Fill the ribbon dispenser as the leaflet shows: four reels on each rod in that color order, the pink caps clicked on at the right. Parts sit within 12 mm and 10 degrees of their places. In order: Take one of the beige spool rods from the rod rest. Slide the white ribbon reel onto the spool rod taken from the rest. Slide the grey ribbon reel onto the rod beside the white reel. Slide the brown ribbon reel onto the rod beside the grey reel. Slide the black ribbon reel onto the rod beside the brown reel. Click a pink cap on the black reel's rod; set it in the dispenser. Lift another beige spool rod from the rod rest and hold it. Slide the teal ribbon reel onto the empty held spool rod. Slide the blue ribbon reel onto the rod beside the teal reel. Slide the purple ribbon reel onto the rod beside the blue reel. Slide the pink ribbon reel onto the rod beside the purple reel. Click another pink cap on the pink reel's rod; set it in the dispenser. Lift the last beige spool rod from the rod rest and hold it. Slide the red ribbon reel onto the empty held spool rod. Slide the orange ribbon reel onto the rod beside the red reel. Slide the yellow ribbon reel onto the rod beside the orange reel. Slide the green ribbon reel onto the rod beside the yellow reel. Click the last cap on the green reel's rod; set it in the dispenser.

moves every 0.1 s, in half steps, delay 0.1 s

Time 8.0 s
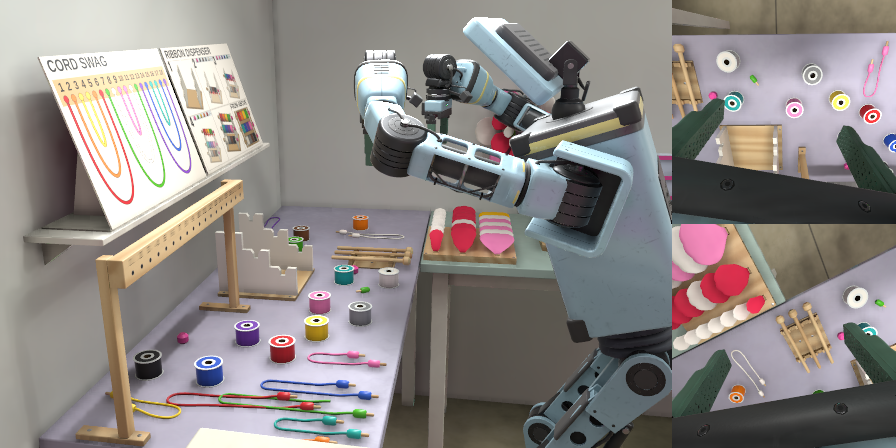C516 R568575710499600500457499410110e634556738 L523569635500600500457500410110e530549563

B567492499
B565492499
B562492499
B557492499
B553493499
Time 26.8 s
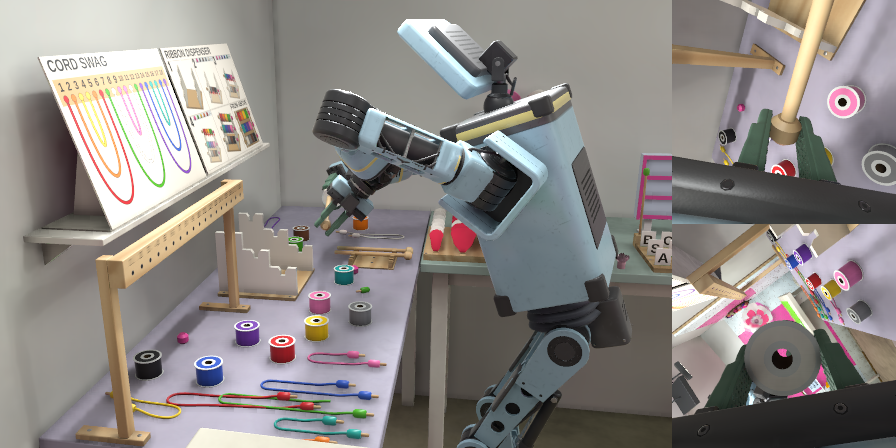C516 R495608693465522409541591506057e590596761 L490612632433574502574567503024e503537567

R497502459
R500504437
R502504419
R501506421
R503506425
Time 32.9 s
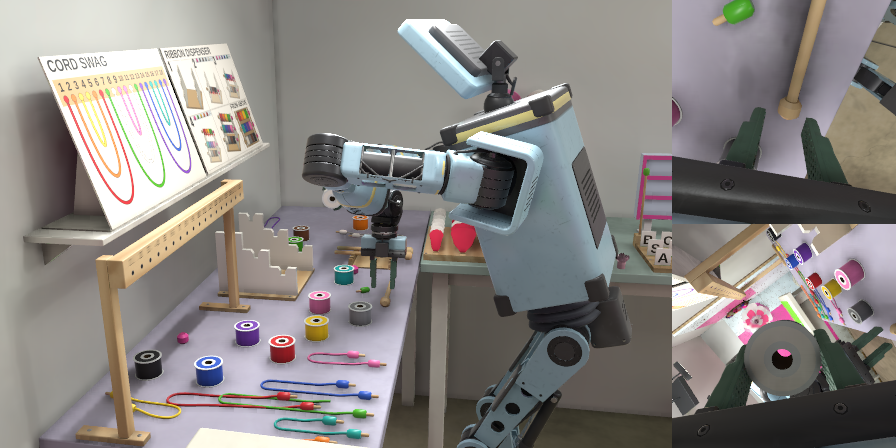C516 R496607692465522409541591506057e590596761 L529653637497599487598500480037e495560587

L506538486
L504538494
L502536499
L500532500
L500520500
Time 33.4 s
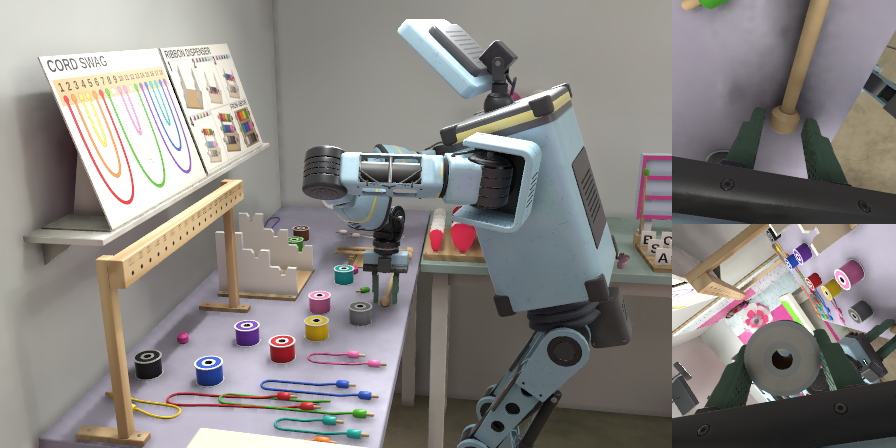C516 R495607692465522409541591506057e590596761 L530663634498599486598500482037e494567587

L500508500500500500463
hold
hold
hold
L500496500
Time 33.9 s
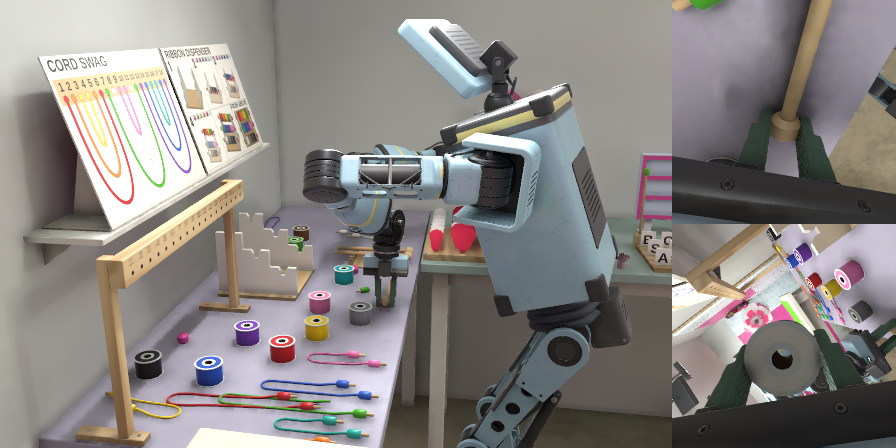C516 R496607692465522409541591506057e590596761 L530665634498599487598500482024e494569588

L500470500
L498440501e501450488
L492420502500498504500
L482416500502498508500
L455420500504496522500
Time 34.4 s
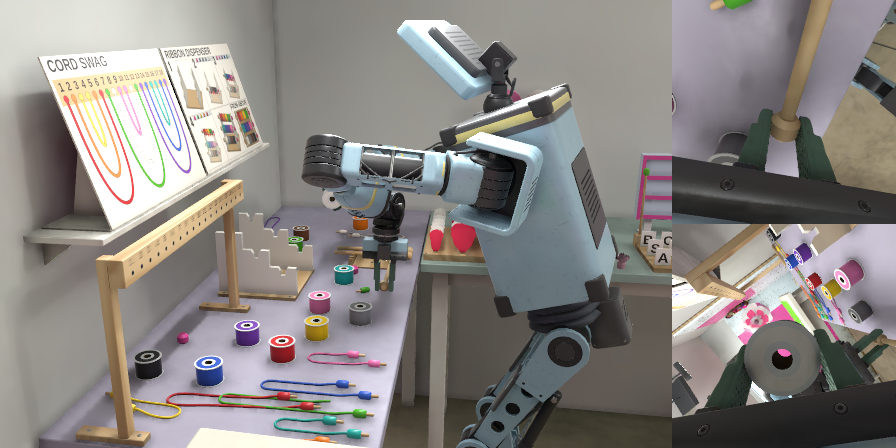C516 R496607692465522409541591506057e590596761 L528649634494599487599504483024e495557584

R502504504 L429430497507492537500
R519522524504494498500 L413440496511490546500e515446477
R536540547506488499500 L409450496511488550500
R547554559506486499500 L405452498512488552500
R550560556508484498500 L407452497511490550500
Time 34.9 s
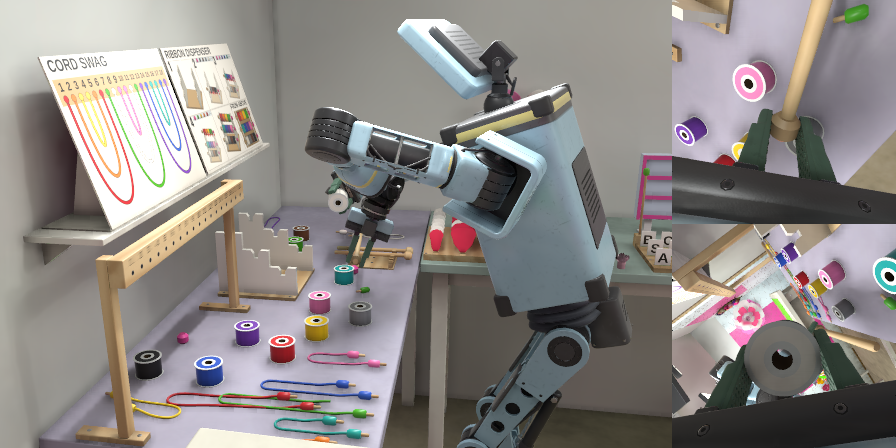C516 R501613699470525408540591511057e593597762 L508634633460591494591540493024e498546578

R537544517506488499500 L418456496509492545500
R522526476 L433464495508492538500e496506488
R509514473502498499500 L461478497504494522500e495516489
L488494499502498508500
R500498500
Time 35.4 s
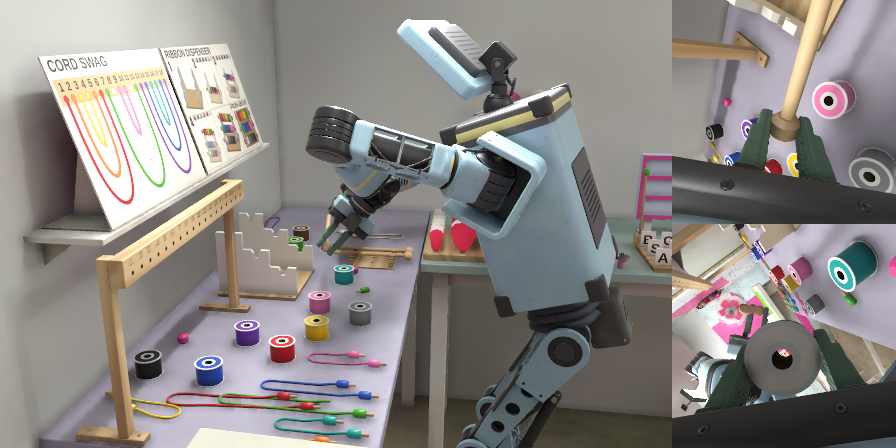C516 R508622700477529407540590518057e597600764 L491625632434575496575567503024e499545575

hold
L500500500
hold
R493498499498502501500
R480496501496504502500
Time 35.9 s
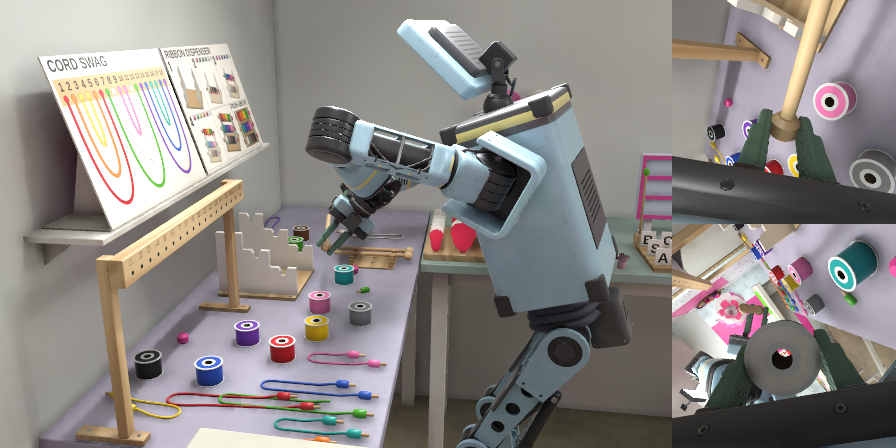C516 R508622700477529407540590517057e597600764 L491625633433574496574567503024e498545575

R467496501494506501500
R457494499491510500500
R454494494491510500500
R457492490494510501500
R466494486494508501500
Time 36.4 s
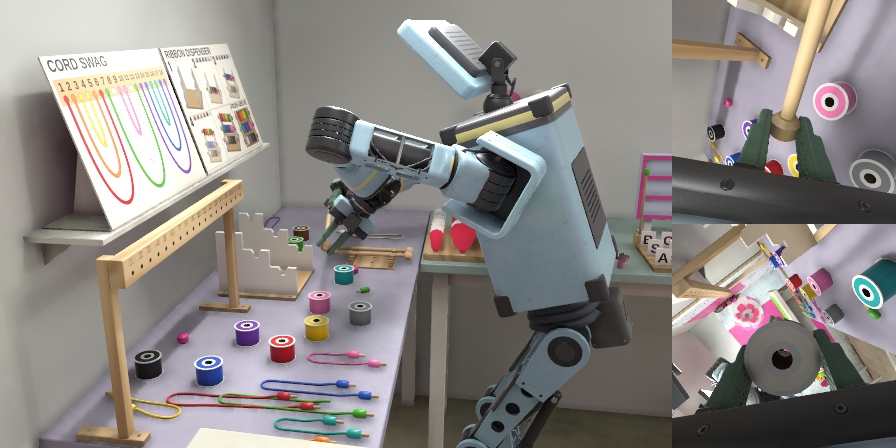C516 R498621699470522407541591509057e592602760 L491625633433574496574567503024e498545575

R476496483496506500500
R487500478
R495500476500502500500
R498502474
R499502471
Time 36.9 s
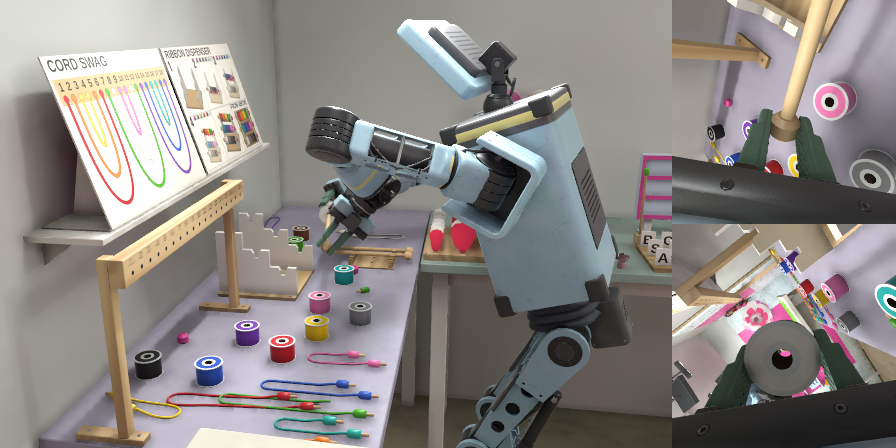C516 R493620693466520408541591505057e588603756 L491625633433574496574567503024e498545575

R497502463
R498502450
R498504443
R498502441
R498502450
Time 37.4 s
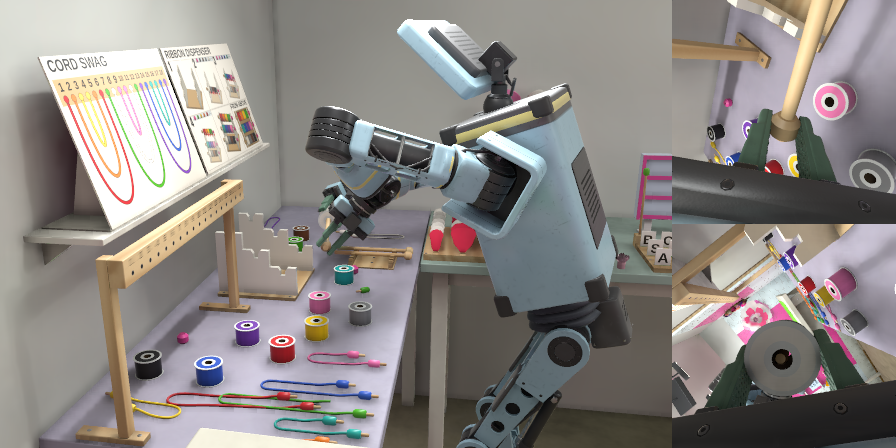C516 R492621679467520408541591505057e585605753 L491625633433574496574567503024e498545575

R498502461
R499502476
R499500489
hold
hold
